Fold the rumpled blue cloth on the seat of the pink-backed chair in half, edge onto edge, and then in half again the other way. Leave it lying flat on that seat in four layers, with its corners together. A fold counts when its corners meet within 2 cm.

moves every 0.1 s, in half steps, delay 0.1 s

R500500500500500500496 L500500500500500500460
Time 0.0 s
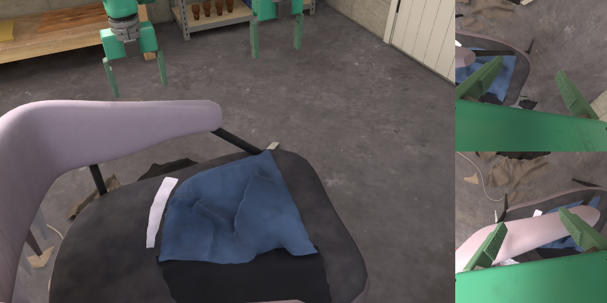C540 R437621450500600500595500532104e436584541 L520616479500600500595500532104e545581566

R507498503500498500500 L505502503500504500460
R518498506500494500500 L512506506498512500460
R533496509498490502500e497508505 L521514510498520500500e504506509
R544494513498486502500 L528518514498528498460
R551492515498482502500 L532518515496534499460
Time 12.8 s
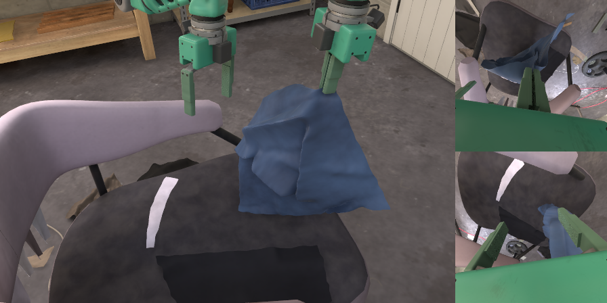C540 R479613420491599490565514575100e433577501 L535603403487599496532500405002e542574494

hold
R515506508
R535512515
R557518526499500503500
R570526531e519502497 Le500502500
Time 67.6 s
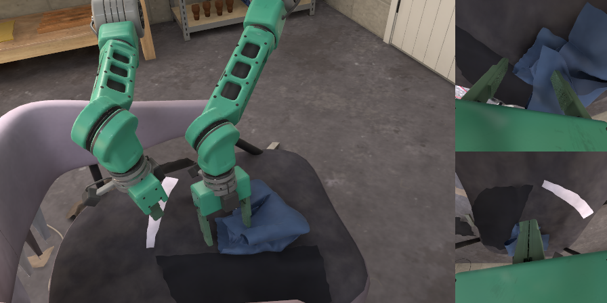C540 R454649374514598511438500578000e432580461 L486673382505599487587502549084e518571469

L500448504
L506444511502504499500e513508529
L514446518502506499500
L520448525501508497500
L524452528501508497500
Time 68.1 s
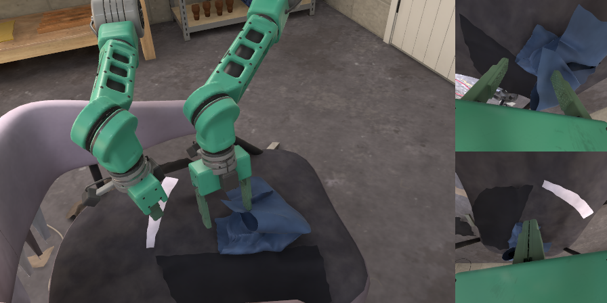C540 R453649374514598511438500578000e432580461 L487659384505599487588501547084e522573476

L524452528502508499500
L525454525502508499500
L519462519501508497500
L515474515
L506486508500502500500
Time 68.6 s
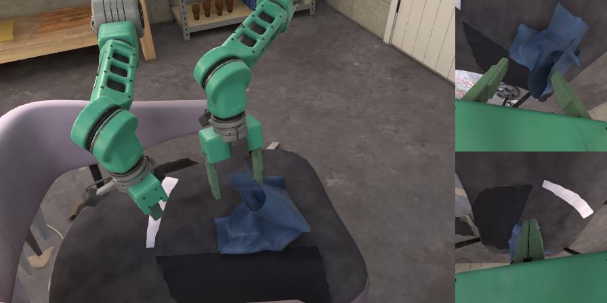C540 R454649374514598511438500578000e432580461 L493646392506599487592500539084e527575487

hold
hold
hold
hold
hold
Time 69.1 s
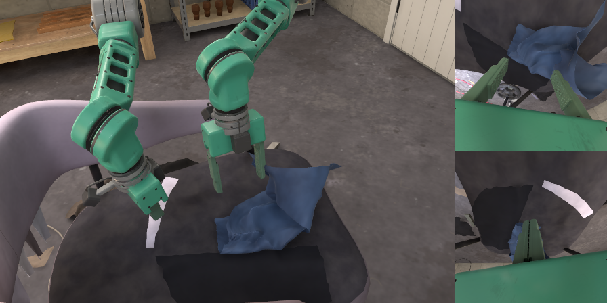C540 R454649374514598511438500578000e432580461 L494645392505599487592500539084e527575487

hold
hold
hold
hold
hold
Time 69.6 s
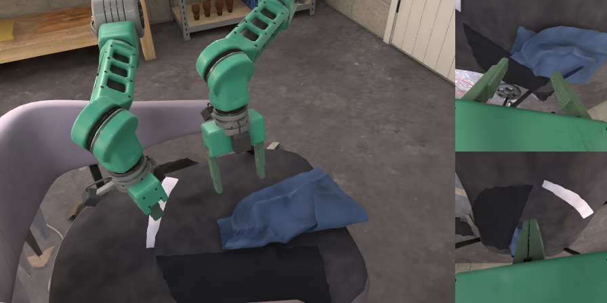C540 R454649374514598511438500578000e432580461 L494645392506599487592500539084e527575487

hold
hold
hold
hold
L515504499502500499476
L534506496
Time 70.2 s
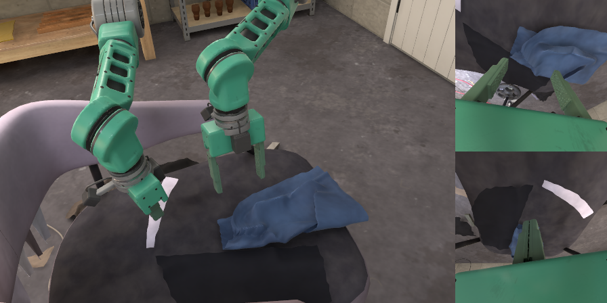C540 R454649374514598511438500578000e432580461 L494645392506599487592500539084e527575487

L555510493503502501500
L568512491
L574514490503502501500
L574514490503502501500
L572512491503502501500
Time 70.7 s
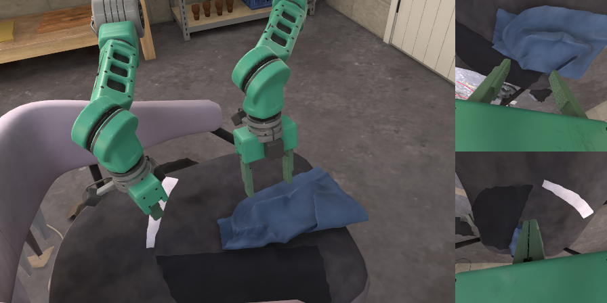C540 R454649374514598511438500578000e432580461 L510648390505599489593500537072e532576488

L575512492503502501500
L575514492
L572516491503500501500
L565528490
L553542490503502501500
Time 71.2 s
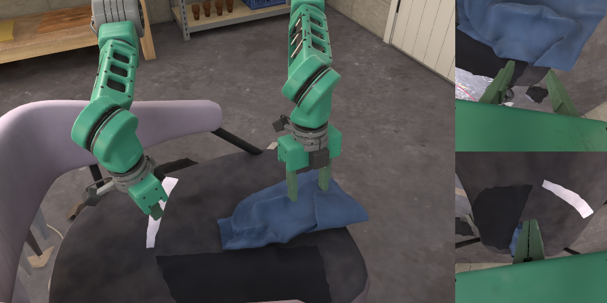C540 R454649374514598511438500578000e432580461 L530652388503600492593500536060e538577487

L536560495
L520570496
L512576498
L510572497497500499500
L508558498
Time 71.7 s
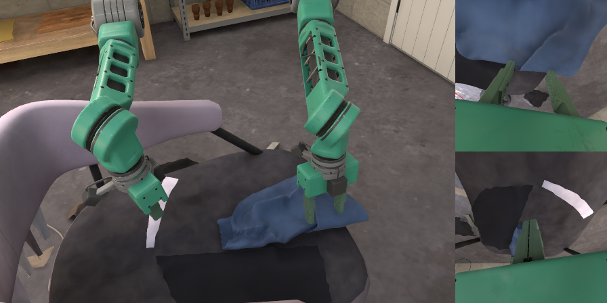C540 R454649374514599511438500578000e432580461 L538670387503600493594500535060e540579482

L506544499
L504522498
hold
hold
L499502503
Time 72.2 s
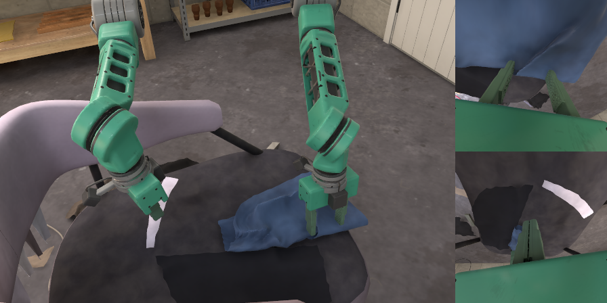C540 R454649374514599511438500578000e432580461 L539677386503600492593500536060e540580479

hold
hold
L500502500
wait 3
L499504503
L501510502
L500512500
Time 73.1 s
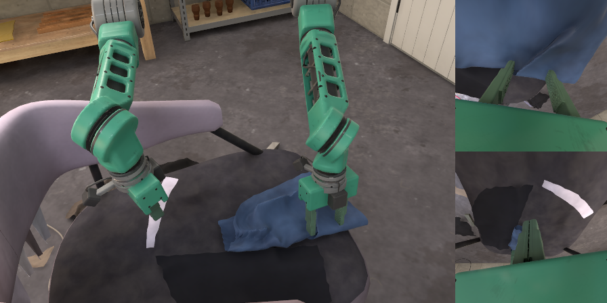C540 R454649374514598511438500578000e432580461 L539678386503600492593500536060e540581480

L500512500
L499512503
L499512503
L499512503
L498514505
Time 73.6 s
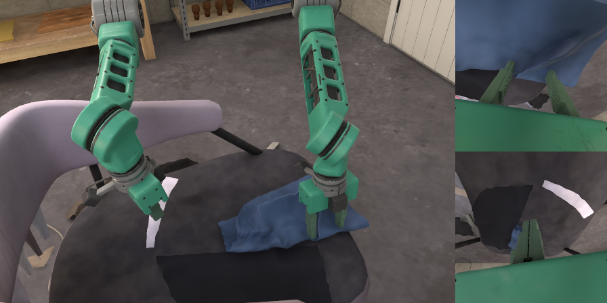C540 R454649374514598511438500578000e432580461 L539680385503600492593500535060e540580478

L498516505
hold
hold
R506500503 L499492507501498497517
R516500509500502500500 L500468509
R530500518499504503500 L505438509500500500500
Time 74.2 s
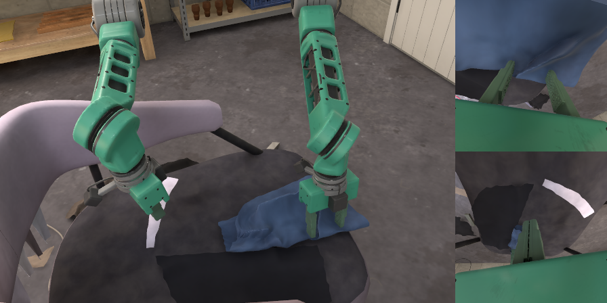C540 R455649374514599510438500579000e432580461 L539677386503600492593500536060e540581480

R543502525499506503500 L513422511501500506500
R553502527498506501500 L525436518498502517500
R555504527498506501500 L533458523494504528500
R553504528499508503500 L536472530493504533500
R553504528499508503500 L536472530493504533500
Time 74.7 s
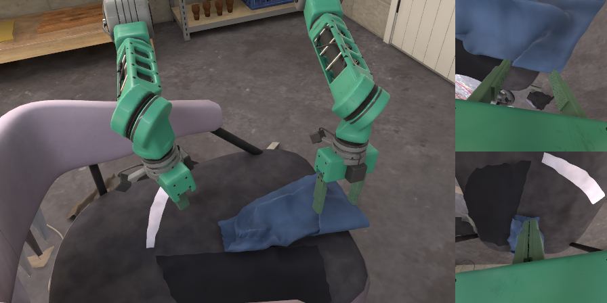C540 R467650381512599509442500582000e435584466 L544663391488599489593515534077e544581489

R555502527498506501500 L536474530493504533500
R555502527498506501500 L536474529491504534500
R555504527499506503500 L538478530491504534500
R555504527499506503500 L540484533493504533500
R554504526499508503500 L543498534493502533500
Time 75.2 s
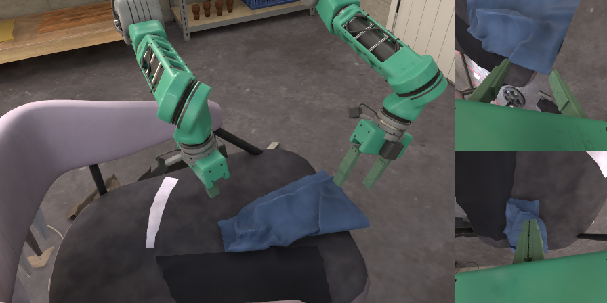C540 R482650388510599506448500585000e440586472 L554656399458589482584546528077e550581497

R553506524498508501500 L544514536493502533500
R553508524498506501500 L545522537493500533500
R553508524499506503500 L547522538492500532500
R553506524499506503500 L547522538492500532500
R556506525499506503500 L543526534491500534500
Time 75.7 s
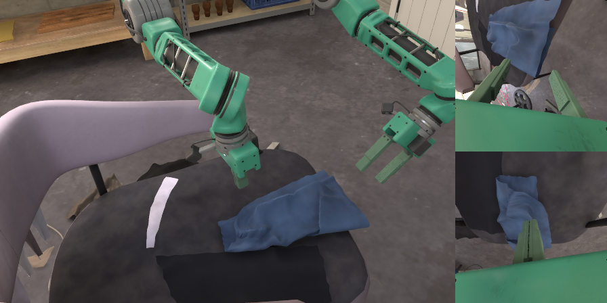C540 R496652395508600505453500588000e445587475 L567660409433570476567571522077e558582497

R563510525499508503500 L515540519492500532500
R566514526499508503500 L484552504492502527500
R552514522 L465548494494500519500
R537508514500504500500 L466536491497500511500
R518506509 L477522494498500505500
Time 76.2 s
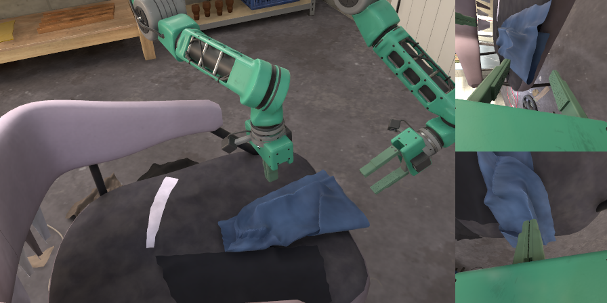C540 R512655402506600503459500591000e452585475 L565672412417549473546587516077e570583487

hold
hold
R500500500
R500502500 L500502500
R505510502 L492504498
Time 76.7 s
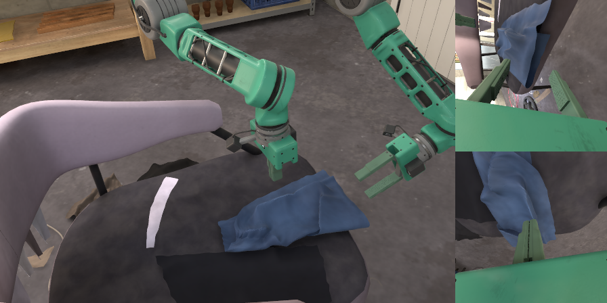C540 R513655402507600503459500591000e452585475 L564673412417548472545588516077e570583486

R514522504 L483508493
R522538507498500501500 L473514487498498501500
R527548508 L465516485
R525552509 L463518486
R522556507 L463518486
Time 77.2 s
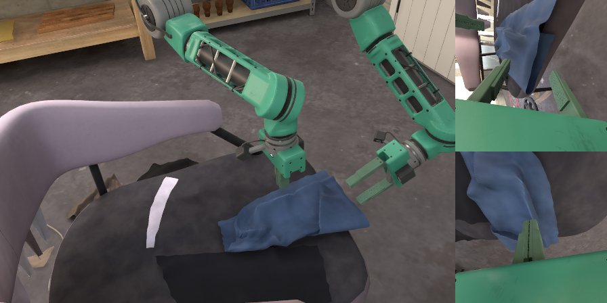C540 R518664404506600503459500591000e455584474 L558676409417548471545588516077e569584485

R516558505 L466518486
R508558502 L468516487
R503546501 L477512490
R500534500 L483510493
R502516499 L492506498
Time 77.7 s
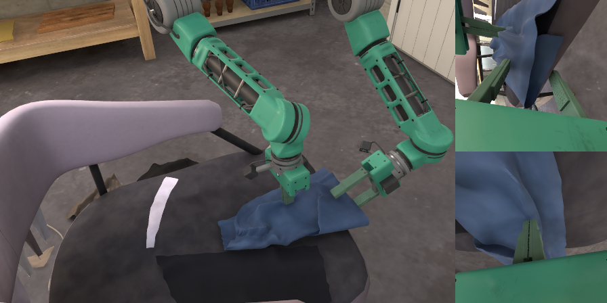C540 R521679405506600503459500591000e460580470 L550680406417548471545588516077e566585482

hold
hold
hold
hold
R500500500 L500500500500500500460
L500500500500500500460
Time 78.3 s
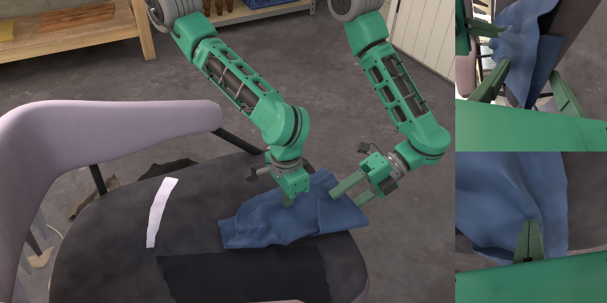C540 R521680405506600502459500591000e461579469 L549680405417548471545588516077e566585482

L500500500500500500460
hold
hold
L500500500500500500460
L501500502500500500460
L501500502500500500460
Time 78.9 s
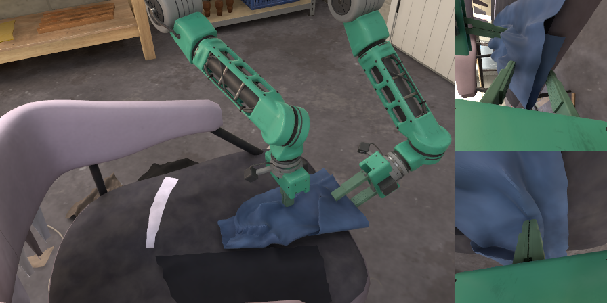C540 R521680405506600502459500591000e461579469 L549680405417548471545588516054e566585482

L500500500500500500490
L500500500500500500490
L500500500500500500490
L500500500500500500490
L500500500500500500491
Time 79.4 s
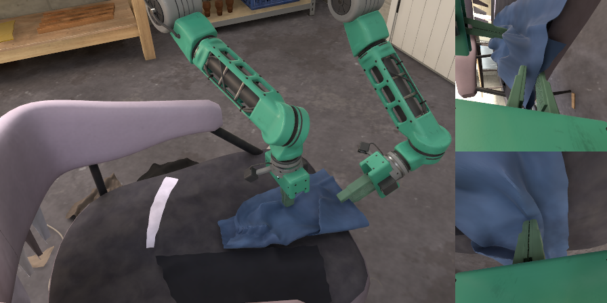C540 R521680405506600502459500591000e461579469 L549680405417548471545588516019e566585482

L500500500500500500492
L500500500500500500495
hold
hold
hold
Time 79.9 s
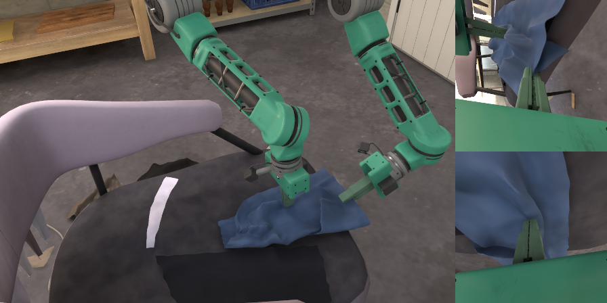C540 R521680405506600502459500591000e461579469 L549680405417548471545588516003e566585482

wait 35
L497500499
L495498498
L495498498
L495498498
L494498497
L494498497
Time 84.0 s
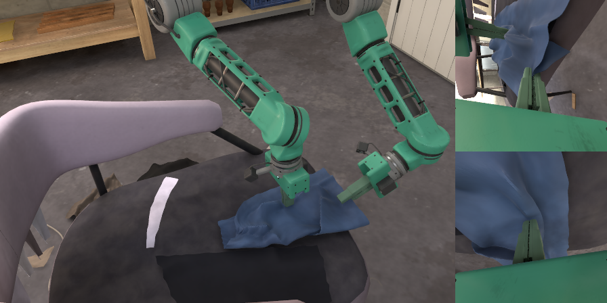C540 R521680405506600502459500591000e461579469 L548680405417548471545588516003e565585482

L495498498
L495498498
hold
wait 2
L500500500
L498498501
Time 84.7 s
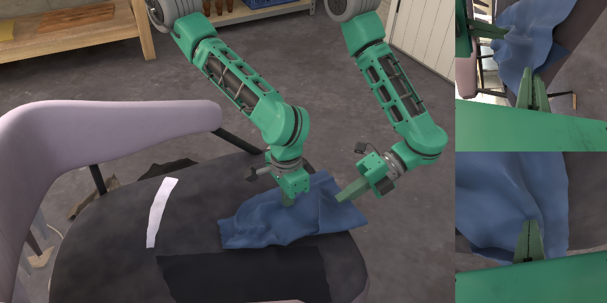C540 R521680405506600502459500591000e461579469 L547680405417548471545588516003e564585483

R497500499 L496486500501500497500
R497502499 L492470498502500492500
R495502498 L487452498504502486500e458508554
R495502498500502500500 L483438498506502481500
R492500498 L477434492508500477500
